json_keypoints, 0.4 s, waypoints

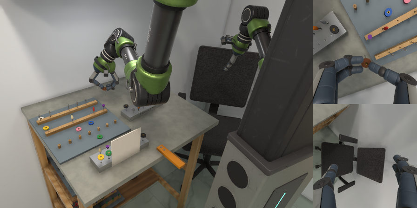R 430 -311 260, 73 -20 -65, 61 -23 76, 126, tips 0 -75 146, 12 74 147, -12 74 147. L 545 238 103, 1 0 -100, 29 96 1, 9, tips 0 16 128, 12 -11 131, -12 -10 131. Base. Camera -324 471 629, 72 -42 -55, -45 -89 9
{"right": {"points": [341.7, -287.4, 338.5, 385.1, -294.0, 205.0, 474.3, -327.7, 315.7], "thumb": [0.0, -74.9, 145.6], "index": [11.5, 73.7, 146.7], "middle": [-11.5, 73.7, 146.7]}, "left": {"points": [543.9, 237.8, 223.4, 549.2, 252.3, 103.5, 540.6, 224.2, 103.3], "thumb": [0.0, 15.8, 128.3], "index": [11.5, -11.3, 131.5], "middle": [-11.5, -10.1, 130.5]}, "base": [0.0, 0.0, 0.000]}

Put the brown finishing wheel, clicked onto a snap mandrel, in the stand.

{"right": {"points": [341.7, -287.9, 337.8, 385.6, -294.7, 204.6, 474.6, -327.6, 315.6], "thumb": [0.0, -74.8, 145.6], "index": [11.5, 73.6, 146.8], "middle": [-11.5, 73.6, 146.8]}, "left": {"points": [491.8, 171.0, 220.0, 498.0, 179.5, 100.0, 486.1, 163.5, 100.0], "thumb": [0.0, 4.8, 122.3], "index": [11.5, -1.3, 125.5], "middle": [-11.5, -3.1, 126.6]}, "base": [-0.2, -0.2, 0.000]}
